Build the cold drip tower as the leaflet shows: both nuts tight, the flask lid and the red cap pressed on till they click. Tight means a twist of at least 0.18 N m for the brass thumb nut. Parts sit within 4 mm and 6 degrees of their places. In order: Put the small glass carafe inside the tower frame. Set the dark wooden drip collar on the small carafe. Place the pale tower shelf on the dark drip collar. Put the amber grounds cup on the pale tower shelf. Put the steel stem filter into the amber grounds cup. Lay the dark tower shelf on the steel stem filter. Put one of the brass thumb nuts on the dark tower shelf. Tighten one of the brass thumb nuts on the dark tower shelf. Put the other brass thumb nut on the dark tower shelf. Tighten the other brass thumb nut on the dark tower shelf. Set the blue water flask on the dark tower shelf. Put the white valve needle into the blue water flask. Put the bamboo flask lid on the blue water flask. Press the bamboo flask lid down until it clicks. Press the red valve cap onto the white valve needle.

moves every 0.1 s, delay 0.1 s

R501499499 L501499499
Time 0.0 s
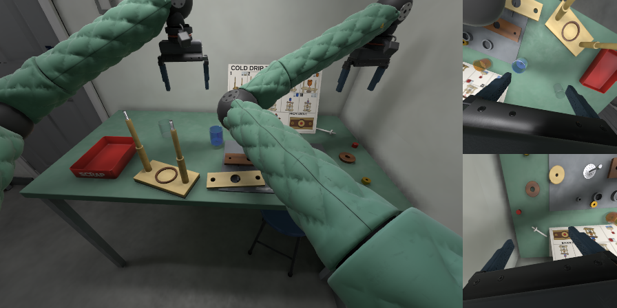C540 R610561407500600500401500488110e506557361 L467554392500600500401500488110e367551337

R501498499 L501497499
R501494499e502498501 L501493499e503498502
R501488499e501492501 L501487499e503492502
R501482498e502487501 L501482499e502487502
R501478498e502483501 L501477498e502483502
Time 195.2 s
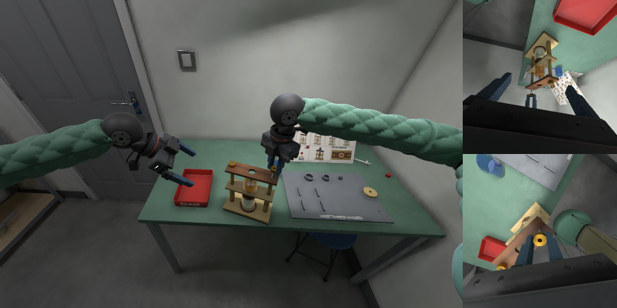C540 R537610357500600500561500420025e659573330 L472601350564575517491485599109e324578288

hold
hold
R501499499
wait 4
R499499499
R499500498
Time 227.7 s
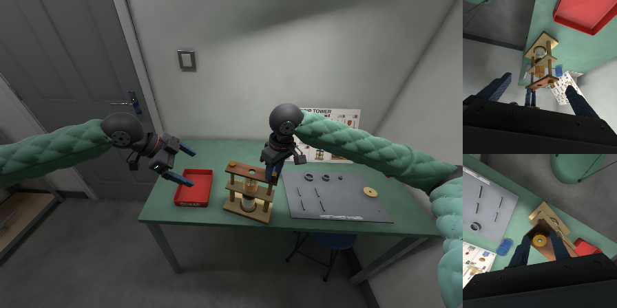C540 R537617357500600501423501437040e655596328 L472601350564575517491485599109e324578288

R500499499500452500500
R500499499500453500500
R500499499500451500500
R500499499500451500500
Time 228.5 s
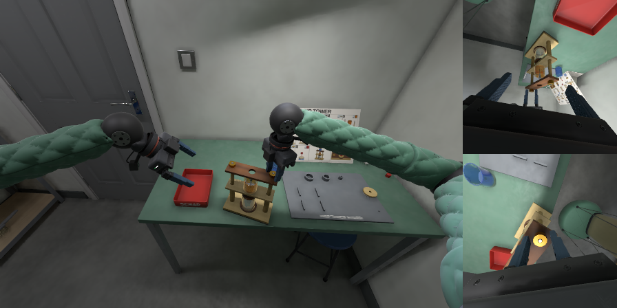C540 R537617357499600500544501410040e656593328 L472602350564575517491485599109e324578288

hold
hold
R500499499500500500496
hold
hold
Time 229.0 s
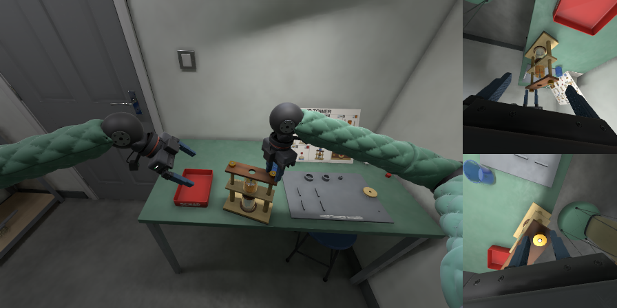C540 R537617357499600500545500411040e656593328 L472601350564575517491485599109e324578288

R500498499501500500496
hold
R500499499500500500496
hold
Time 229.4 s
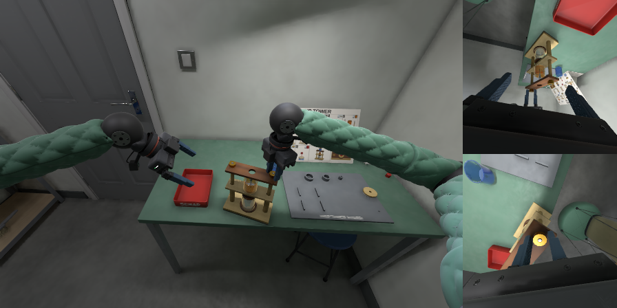C540 R537617357499600501545501411032e656593328 L472601350564575517491485599109e324578288

R500499499500500500496
hold
R501498499500500500496
hold
R500498499500500500496
hold
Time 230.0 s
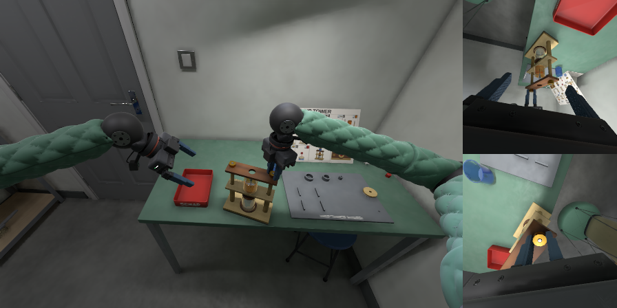C540 R537617357499600500545501411025e656593328 L472601350564575517491485599109e323578288

R500498499500500500505
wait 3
R500498499500505500500
R500498499500520500500
R500498499500534500500
R500498499500541500500
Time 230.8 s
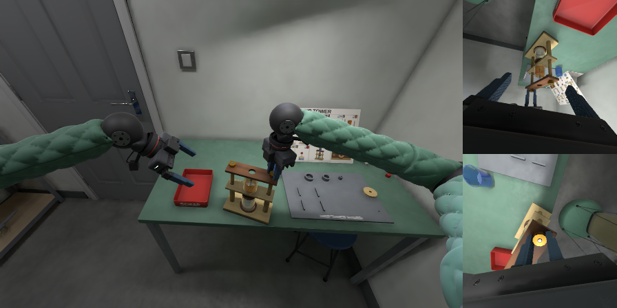C540 R537617357499600500534501406025e656594328 L472601350564575517491485599109e324578288

R500498499500541500500
R500498499500541500500
R501498499500542500500
R501498499500542500500
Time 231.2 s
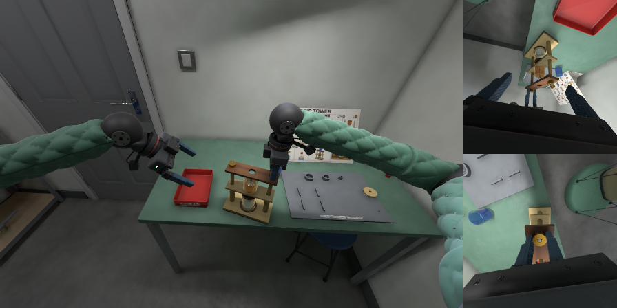C540 R537617357499600501476501403025e655596328 L472601350564575517491485599109e324578288

R501498499500542500500
R500498500500541500500
R500498500500542500500
R500498499500542500500
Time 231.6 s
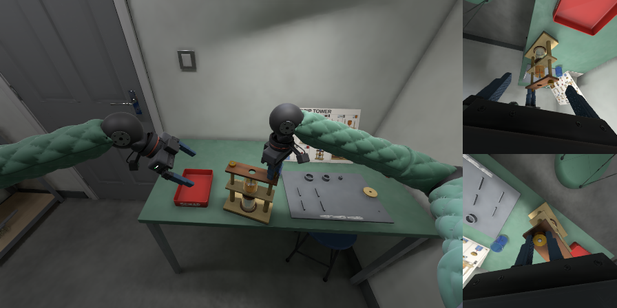C540 R537617357500600501426501433025e654598328 L472601350564575517491485599109e324578288

R500498499500542500500
R500498499500542500500
R500498499500542500500
R501498499500541500500
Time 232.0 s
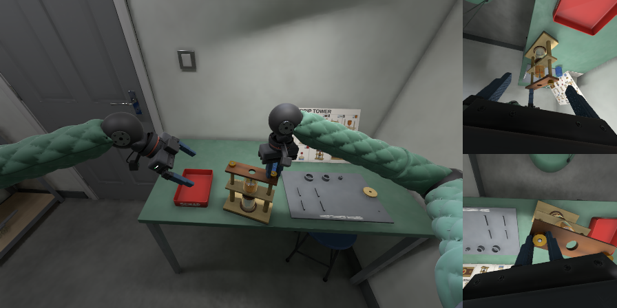C540 R537617357500600501401501487025e653600328 L472601350564575517491485599109e324578288

R501498499500542500500
R501498499500541500500
R500498499500541500500
R500498498500542500500
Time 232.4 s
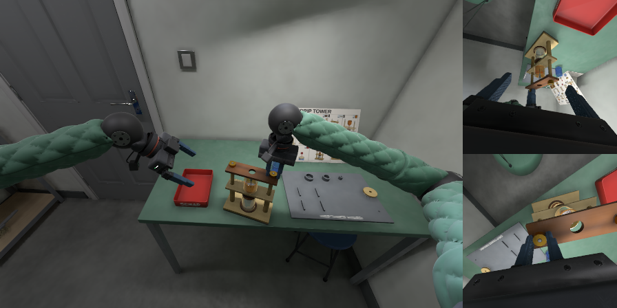C540 R538617357501600500410501544025e652602328 L472601350564575517491485599109e324578288

R500498498500541500500
R500498498500537500500
R500498498500522500500
hold
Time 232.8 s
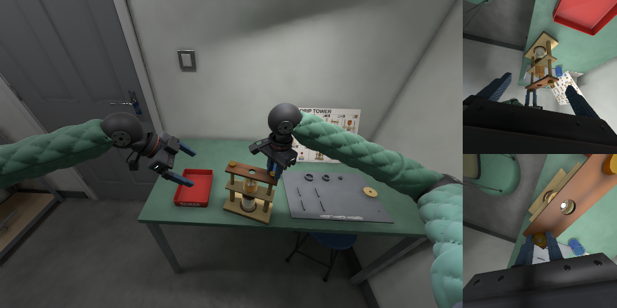C540 R538617357501600500450501586025e651605328 L472602350564575517491485599109e324578288

R500498499500501500500
hold
hold
R500499499500500500514
